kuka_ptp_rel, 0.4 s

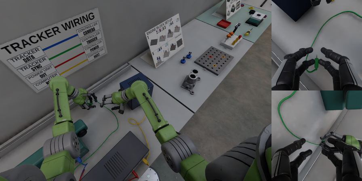R joints -19 -18 67 46 65 -86 -51, 498 115 984, 13 70 -70, -6 71 70, 59, tips 18 -38 147, 18 38 147, -18 21 146, -18 -22 146. L joints 15 2 46 48 65 -120 12, 548 223 929, 7 -39 -92, -95 25 -18, 20, tips 18 18 147, 18 -18 146, -18 -12 145, -18 12 146. Torso joints 831. Base. Head -6 55. Camera 106 -6 1667, 57 -6 -82, -11 -99 0

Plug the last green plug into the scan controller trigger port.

R: GRIP(60.0)
L: PTP_REL {A1 1.01, A2 -0.70, A3 5.38, A4 -7.95, A5 4.90, A6 3.27, A7 29.82}
L: GRIP(19.8)
